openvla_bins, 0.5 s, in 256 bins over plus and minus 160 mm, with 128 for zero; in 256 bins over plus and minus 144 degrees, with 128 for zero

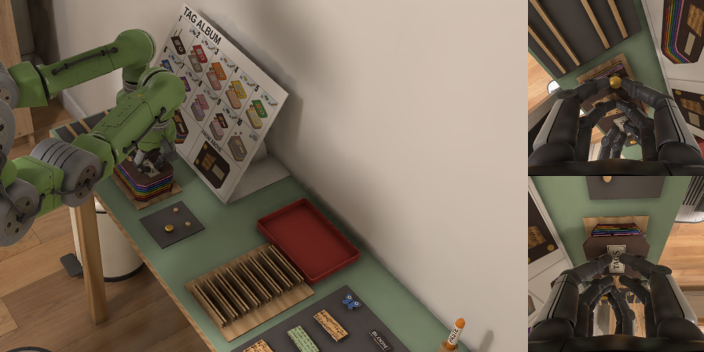R -259 -36 1673, -23 53 82, -81 37 -46, 8, tips 19 -12 146, 18 12 147, -18 12 147, -18 -12 147. L -289 -85 1730, -8 72 69, 99 -3 14, 12, tips 19 13 146, 18 -15 146, -18 -4 146, -18 6 146. Base. Camera 1239, 8 -71 -70

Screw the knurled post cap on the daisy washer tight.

128 128 128 128 128 128 27 128 128 128 128 128 128 128 128 128 128 128 128 128 128 128 128 128 128 53 128 140 130 128 113 131 128 110 132 128 144 132 128 128 128
